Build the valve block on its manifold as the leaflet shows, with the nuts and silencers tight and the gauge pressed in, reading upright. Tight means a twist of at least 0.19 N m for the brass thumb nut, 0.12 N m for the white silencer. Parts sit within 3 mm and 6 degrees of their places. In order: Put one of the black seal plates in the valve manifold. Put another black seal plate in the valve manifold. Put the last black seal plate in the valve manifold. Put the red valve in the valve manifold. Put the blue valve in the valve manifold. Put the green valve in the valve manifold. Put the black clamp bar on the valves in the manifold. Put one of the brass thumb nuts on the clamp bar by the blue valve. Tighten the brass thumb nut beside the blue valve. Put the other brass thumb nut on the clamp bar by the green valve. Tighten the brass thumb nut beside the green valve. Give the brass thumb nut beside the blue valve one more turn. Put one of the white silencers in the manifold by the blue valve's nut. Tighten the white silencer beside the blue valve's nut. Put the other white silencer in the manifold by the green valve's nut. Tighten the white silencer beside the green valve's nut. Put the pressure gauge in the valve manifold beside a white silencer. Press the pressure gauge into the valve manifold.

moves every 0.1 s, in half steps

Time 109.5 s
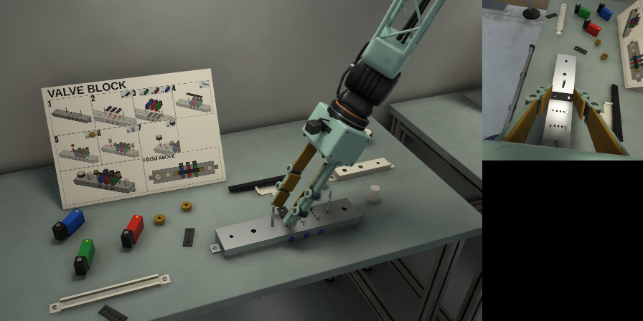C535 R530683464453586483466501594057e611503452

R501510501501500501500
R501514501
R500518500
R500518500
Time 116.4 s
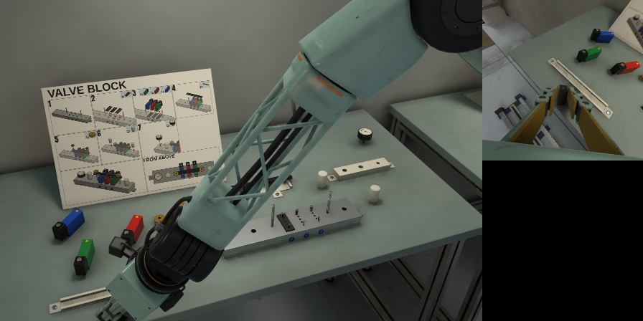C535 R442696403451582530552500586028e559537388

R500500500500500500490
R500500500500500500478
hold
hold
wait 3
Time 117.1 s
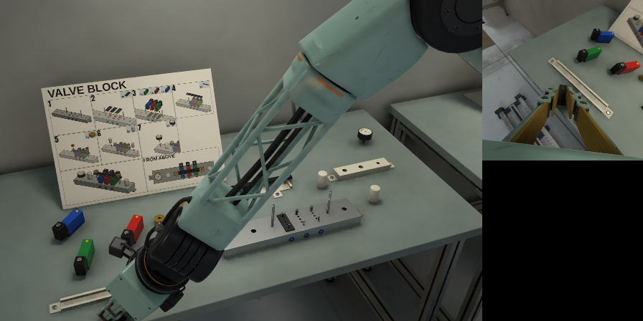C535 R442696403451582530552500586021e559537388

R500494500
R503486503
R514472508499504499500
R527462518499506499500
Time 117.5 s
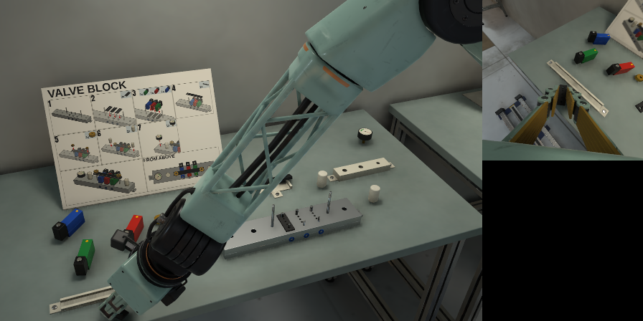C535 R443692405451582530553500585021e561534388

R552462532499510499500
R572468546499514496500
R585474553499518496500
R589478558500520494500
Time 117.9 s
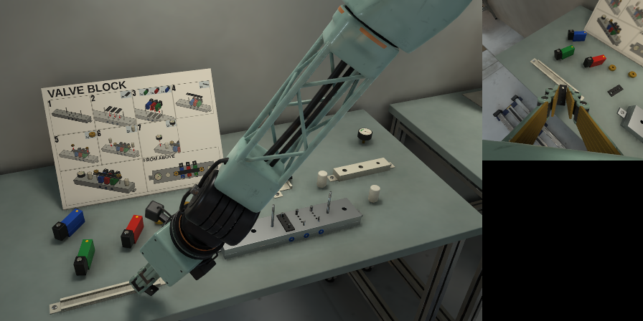C535 R459685415454582533561502579021e570524393

R591478559500520494500
R591478559500520494500
R589478558500522494500
R591478559503522494500
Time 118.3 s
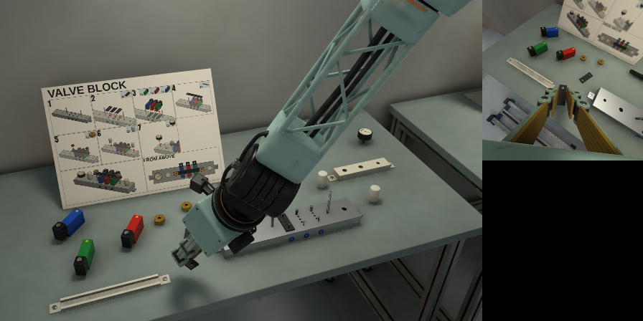C535 R479680427460583538572502570021e580514398

R591478559503522494500
R589476558501520496500
R591478559501520496500
R592478558503522494500
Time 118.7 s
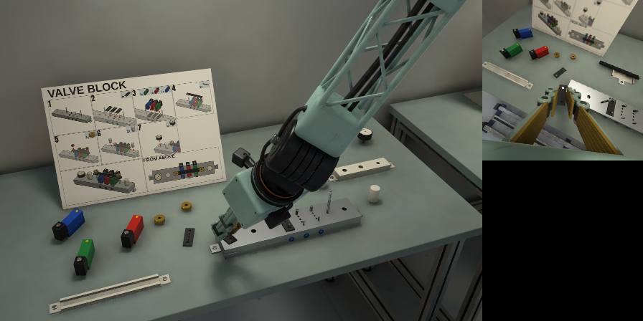C535 R499674439466584543580502560021e591506403

R589478558503522494500
R589476558504522496500
R589476558503520497500
R589476558504520499500
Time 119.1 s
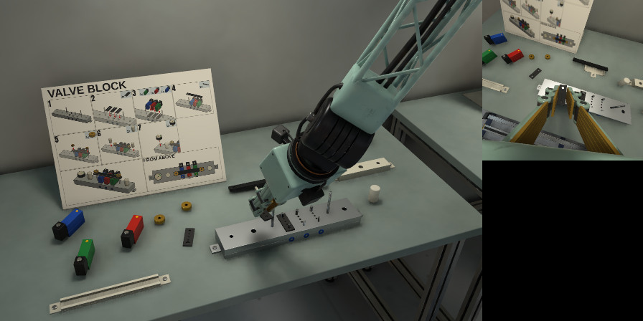C535 R518669452472583548588502548021e602499407

R591478559504522499500
R588482556506522497500
R578508552504518496500
R567536544504516496500
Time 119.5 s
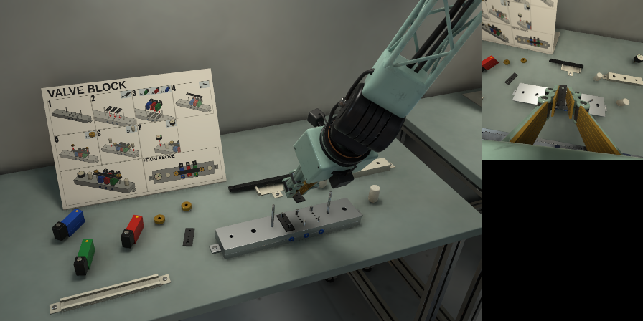C535 R534667462478583552593501537021e611495412

R540560528504512499500
R516568510
R501560501
R500540500
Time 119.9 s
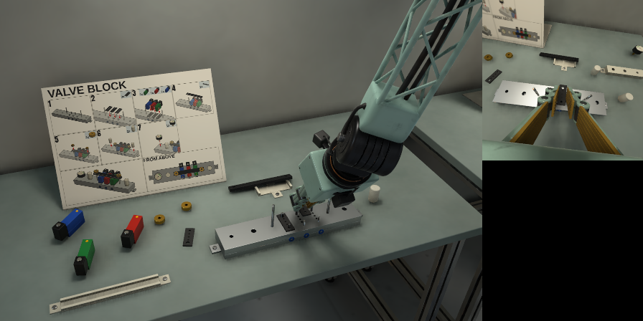C535 R539680466481581555595500532021e599501414

R501520499
R500510500
hold
hold
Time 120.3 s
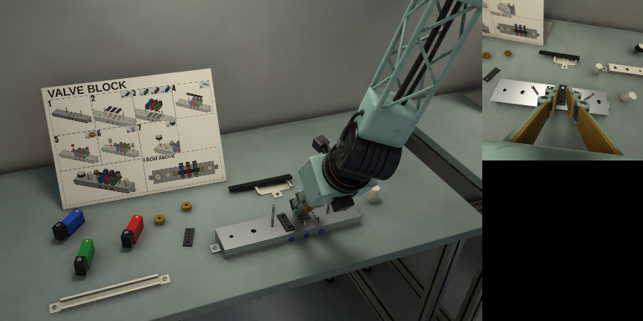C535 R539683466481582555595500533021e596503415

hold
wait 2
R500502500
R500506500
R501510499
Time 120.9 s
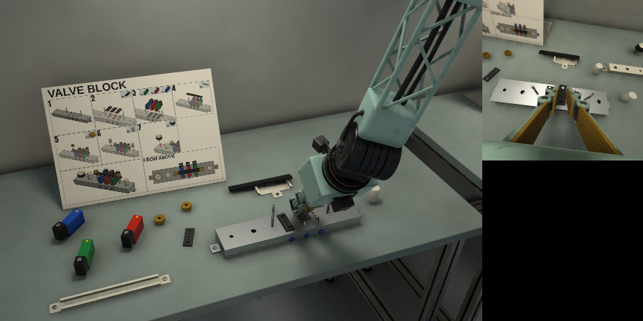C535 R539683466481582555595500533021e596503415

R501512499
R499514499
R500518500
R500518500
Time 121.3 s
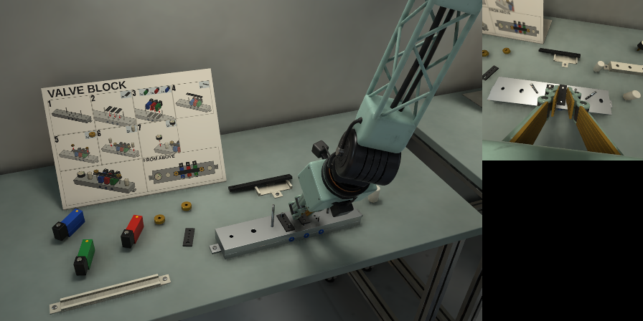C535 R539686465481582555595500533021e593505415

R500514500
R500508500
R500504500
hold
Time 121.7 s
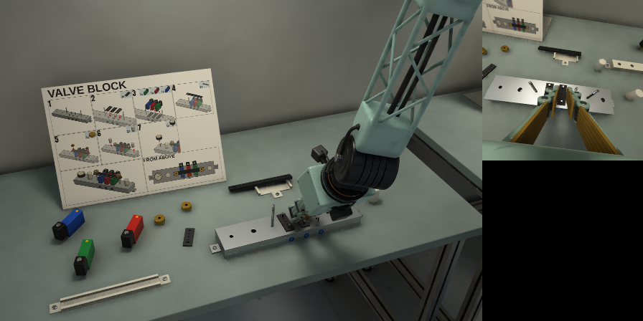C535 R539689465481582555595500533021e590507415

hold
R500502500500500500510
R501502501500500500505
hold
hold
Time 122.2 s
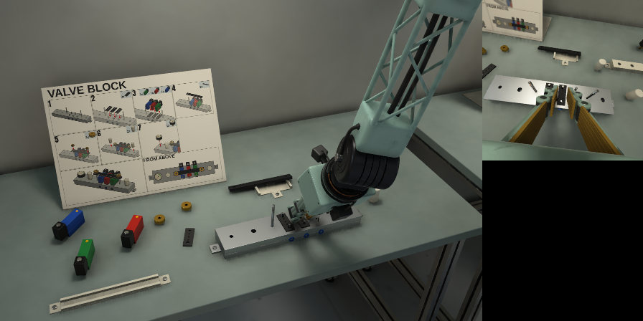C535 R540689465481582554595500533026e591507415

hold
hold
R500496500
R500486500
R500466500501498499500
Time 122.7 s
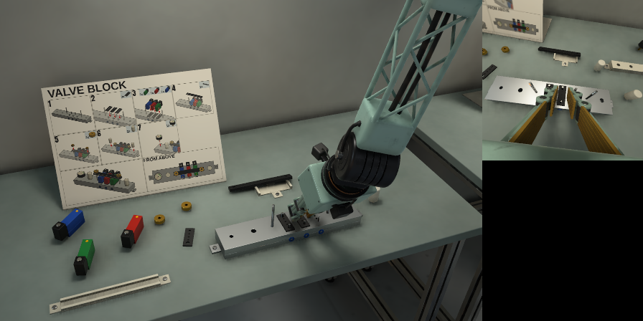C535 R540687466481582555595500533026e592506415

R500446500
R500424500
R497412500500504500540
R484418499499512504540
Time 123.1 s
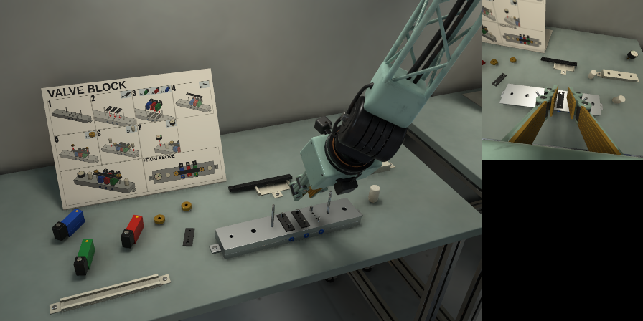C535 R539669465481582555595500532027e607497413

R469438497494522509540
R459466499493530510540
R458490497494534511527
R453506496493534513500
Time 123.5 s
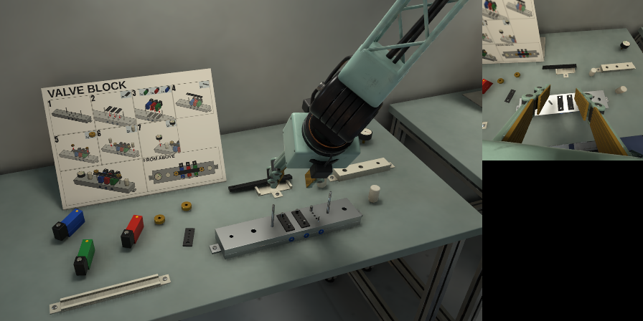C535 R531663465487583554599509509071e610495412

R456508496493532513500
R458506497493532513500
R456508496493532513500
R458508497493532513500
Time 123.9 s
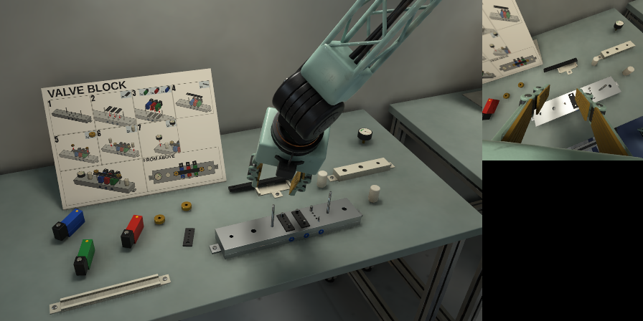C535 R521665464493586551597518483072e601500413

R458508497492532514500
R458506497492532514500
R459506496490532513500
R459508496490530513500
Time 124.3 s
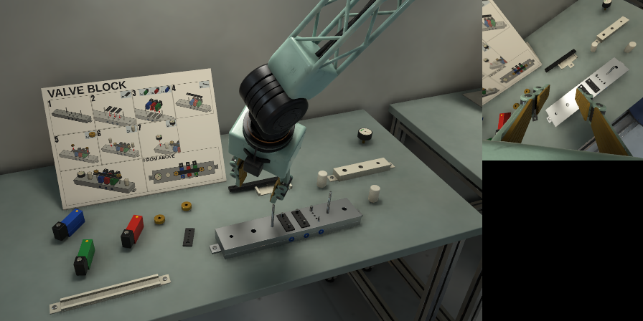C535 R512666463498589546587524458072e594504414

R460506497490530513500
R459508499489532511500
R459508499489532511500
R459508496489532511500
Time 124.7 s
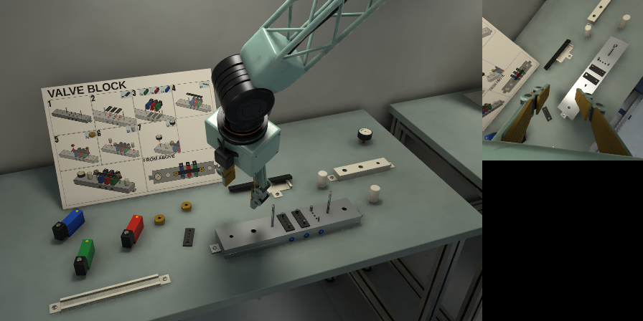C535 R503668462502592539572526435072e588509417

R459506496489530511500
R460506497486530511500
R460508497486532511500
R460508497486532511500
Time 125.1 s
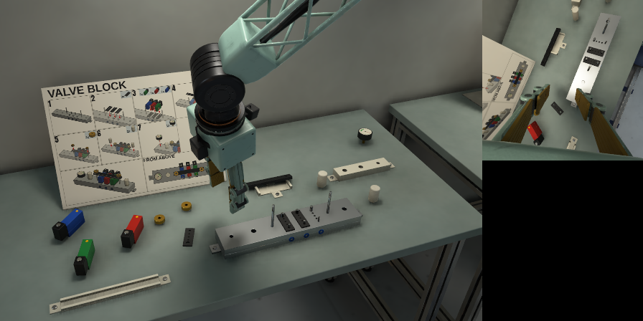C535 R494669461504596529551523417072e582514421

R459508496484530510500
R459508496484530510500
R459508496484532510500
R459508496483532509500
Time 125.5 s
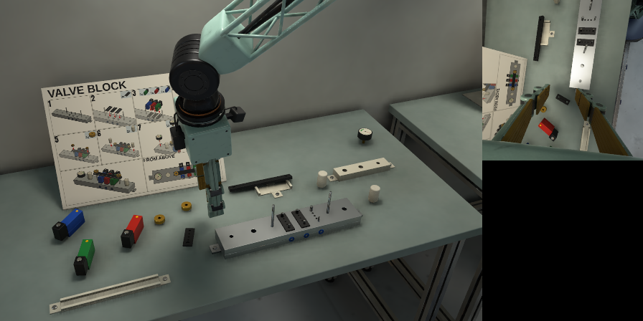C535 R486671460504598519531517407072e577519425

R459510499483530509500
R460514497483530509500
R462522496483528509500
R466532497484524507500
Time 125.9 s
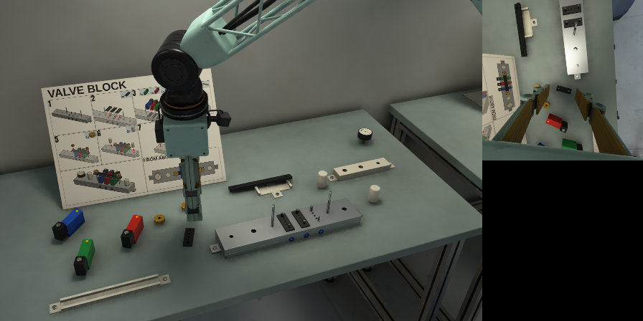C535 R477675459502600505505505400072e572525431

R473542499487520504500
R483540500492512503500
R493534499496504504500
R499518499
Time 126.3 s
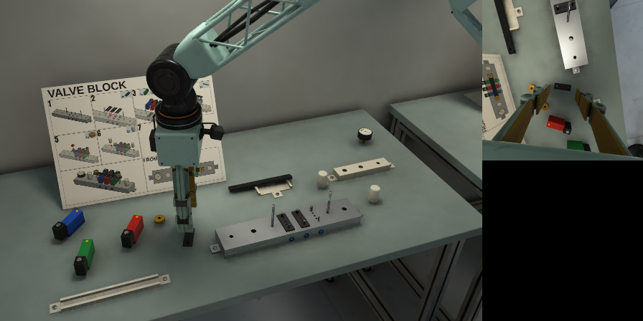C535 R473683459501600500497500400072e567531434

R500510500500500503500
hold
hold
hold
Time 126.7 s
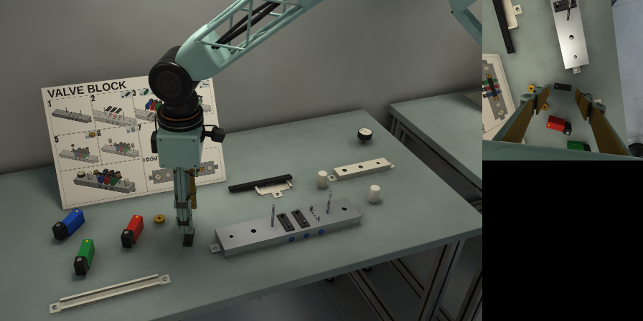C535 R473683459500600500497500400072e567531435

R500506500
R500512500
R500524500
R501534501500502500500
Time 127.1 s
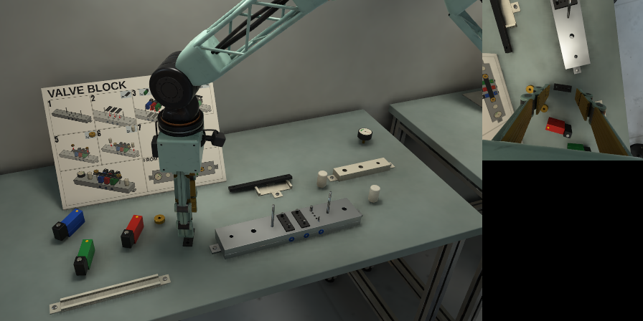C535 R473687459500600500497500400072e566532435

R501542501
R500542500
R499536499
R500528500
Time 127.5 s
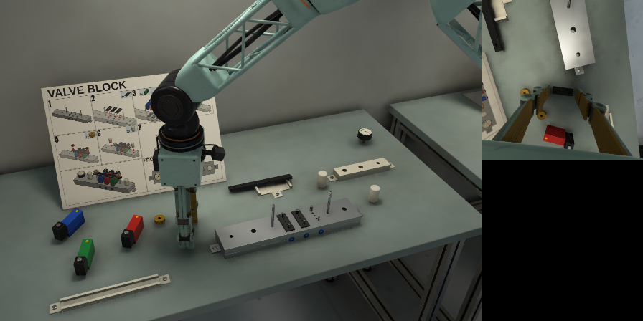C535 R473696459501600500497500400072e562536436

R500516500
R500508500
hold
hold
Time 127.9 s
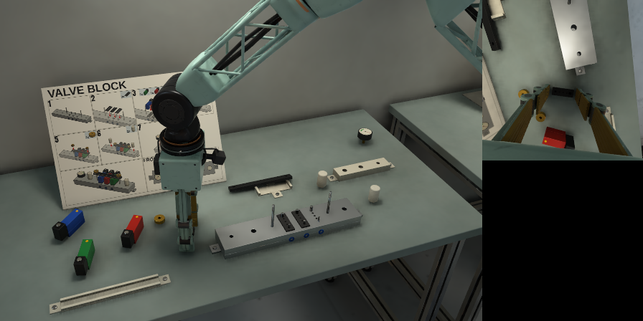C535 R473697459500600500497500400072e561537436

hold
R500500500500500500460
R500500500500500500460
R500500500500500500460
R500500500500500500460
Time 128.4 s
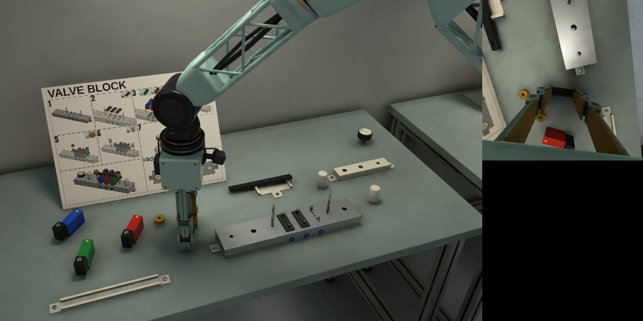C535 R473697459500600500497500400057e561537436

R500500500500500500490
R500500500500500500490
R500500500500500500490
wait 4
R500494500
R500484500
R500464500
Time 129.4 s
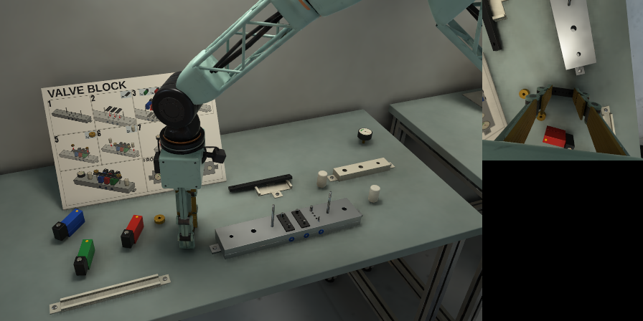C535 R473696459500600500497500400057e562536436

R500446500
R500422500
R503410500500502500500
R513414501501514504500
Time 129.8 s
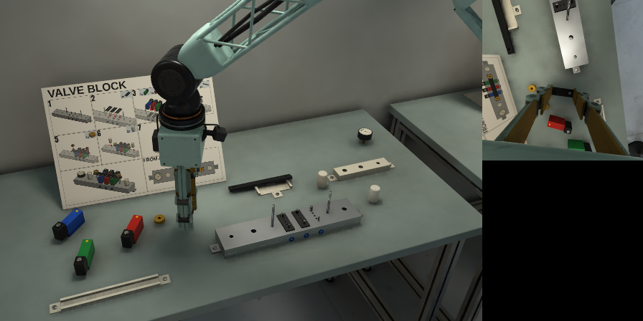C535 R474680459499600500496500400057e569528434

R521434504501526510500
R528458506501530513500
R531476506500532514500
R531488506500534514500
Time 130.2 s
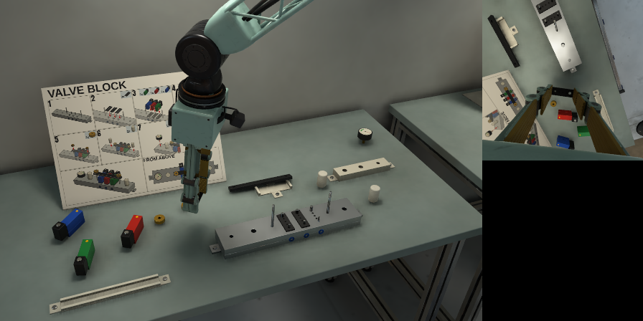C535 R479670460490599503474500403057e581517432

R533492504500534514500
R533494504500532514500
R531494506497532514500
R531492506497532514500
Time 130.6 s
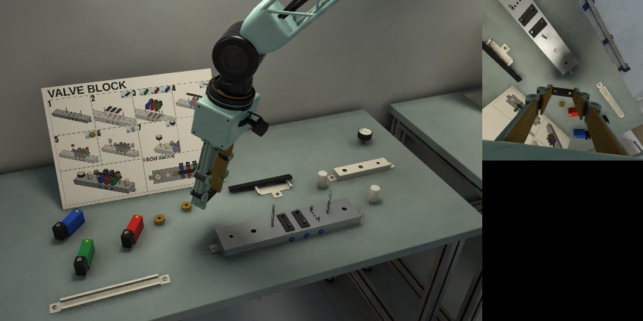C535 R485668461480598506453496412057e591509431

R533494504497532514500
R533494504496532516500
R531496506494532514500
R533494504493532513500
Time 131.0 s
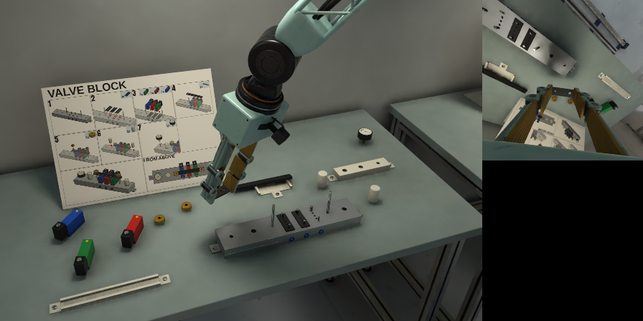C535 R492667462470595509434486426057e599503430

R533494504492534511500
R534494506492534511500
R533496507490532510500
R534494506492532509500
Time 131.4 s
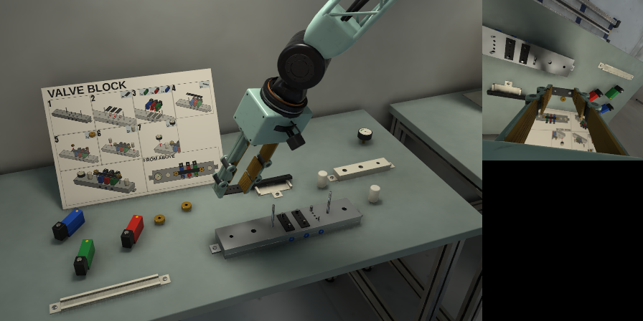C535 R501666464462592512418473449057e606499430

R534494506490534507500
R534494503487534507500
R535494504487534507500
R534496506487534504500
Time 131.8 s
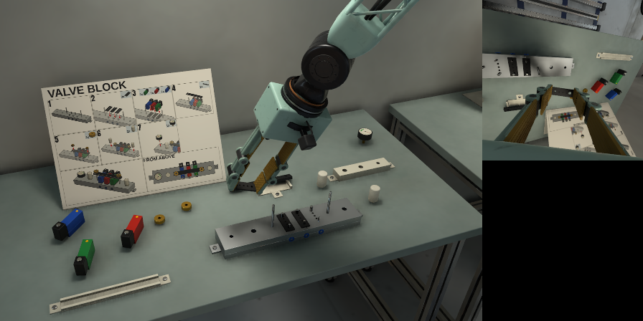C535 R508665465459590514410464475057e612496429

R535496507486532503500
R535494507486532500500
R534494506486534500500
R534494506486534497500
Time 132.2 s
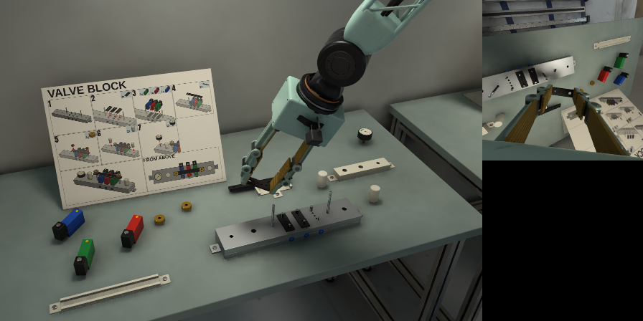C535 R516663466461591514408460503057e617494428

R534494506486532497500
R535496504484534496500
R534496506486534494500
R534496506486532494500
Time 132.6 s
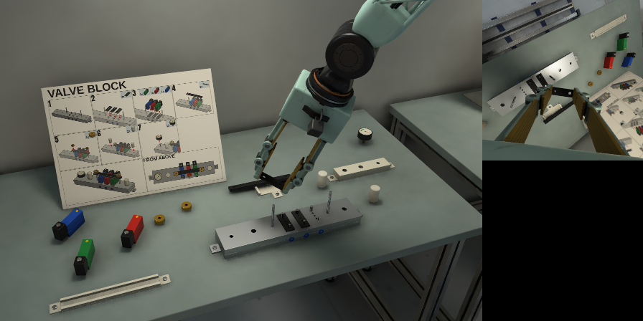C535 R523662467466593513412464530057e621492428

R534496506486532492500
R534496506486534492500
R533496504487534490500
R533494504489532489500
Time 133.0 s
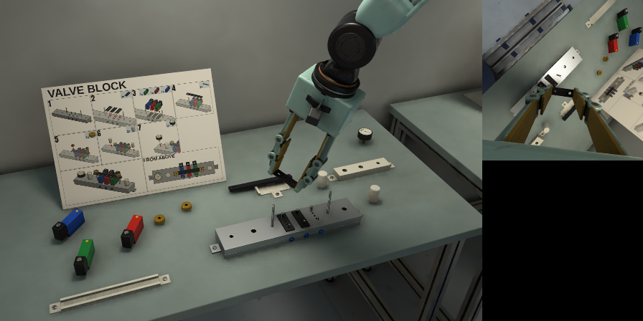C535 R531661468474596511422472556057e624491429

R531496506487532487500
R531496506487534487500
R531498506487534487500
R531500503489532486500
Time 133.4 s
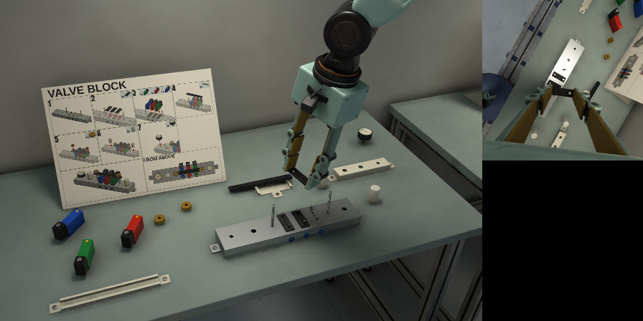C535 R538660469484598507437485576057e625491430

R530504504490532484500
R530510504491532486500
R530520504491532486500
R527544504493528487500
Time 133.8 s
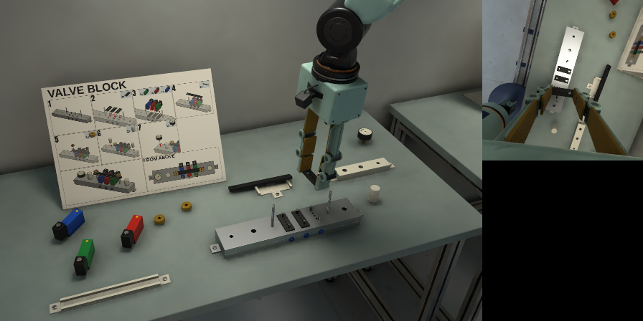C535 R544662470494600503454495589057e622492433

R520570503494522489500
R510580501499512493500
R503574500
R501556499
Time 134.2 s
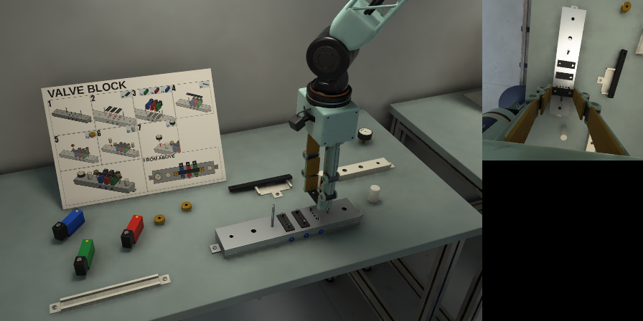C535 R547678470501600500466501594057e610499440

R500538500
R500520500
R500508500
hold
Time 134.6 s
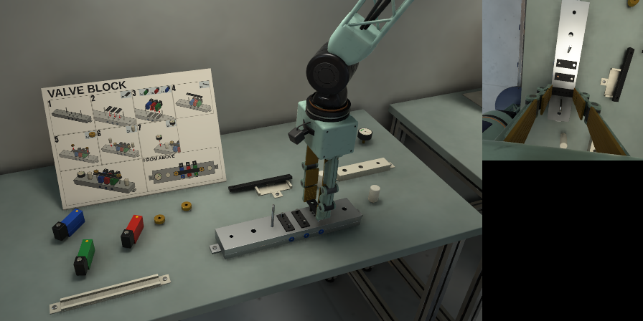C535 R548684470501600500466500594057e607502441

R500500500
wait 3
R500502500499500501500
R500504500
R501508501
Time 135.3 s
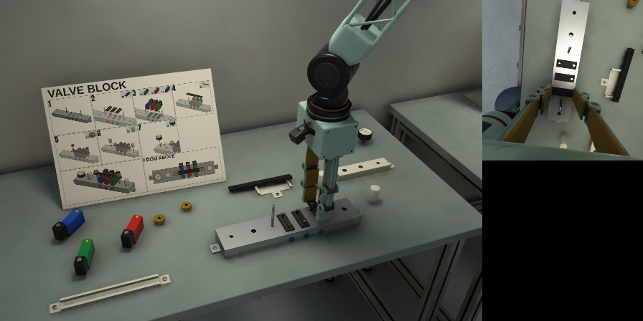C535 R547684470500600500466500594057e607502442

R500512500501500501500
R500516500
R500518500
R500518500
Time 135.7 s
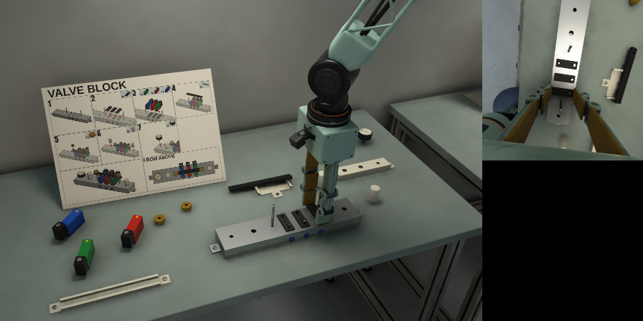C535 R548688470499600500466500594057e604503442

R500514500
R500508500
R500504500
hold
hold
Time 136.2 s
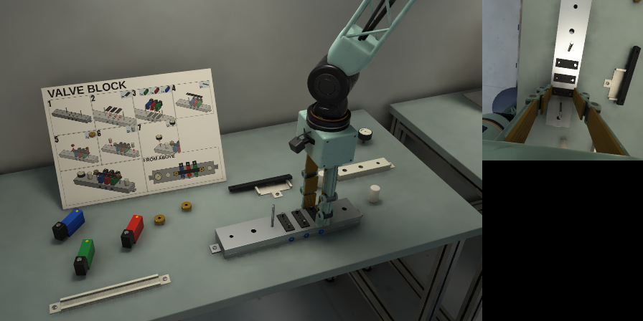C535 R548690470499600500466500594057e603504443

R500502500500500500510
R500502500500500500508
hold
R500500500
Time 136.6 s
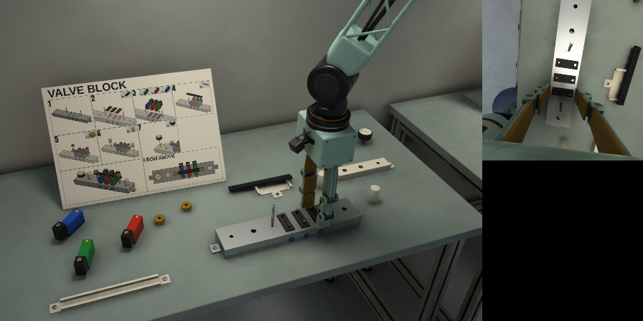C535 R548690470500600500466500594066e603504443

hold
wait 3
R500494500
R500484500
R500464500
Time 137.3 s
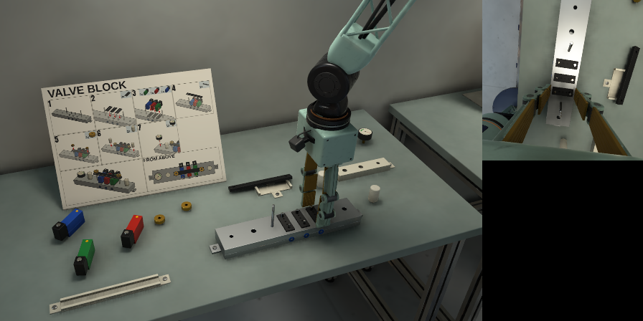C535 R548689470500600500466500594066e604503443

R497444500500500500476
R490424499497498500500
R475420500494494500500
R442442499490482501500
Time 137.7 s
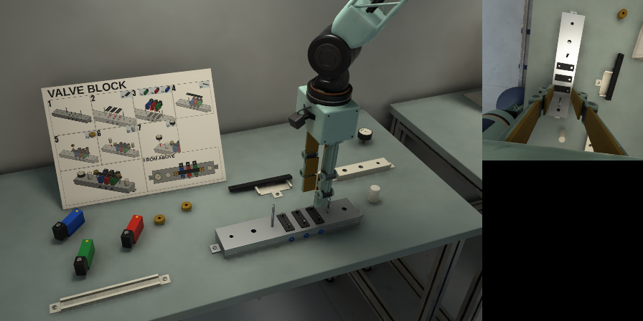C535 R546675470499600499465500594048e613497438

R408474496486474503500
R391496496483470503500
R388502496483468506500
R388504496482468510500
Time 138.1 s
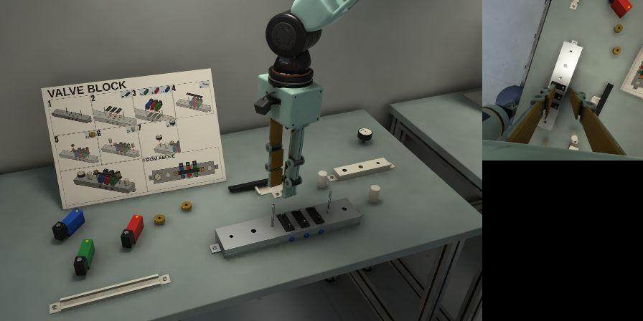C535 R524669469499599488445509583042e602504442

R387504495480470511500
R388504496482470513500
R388506496482470516500
R388506496483470517500
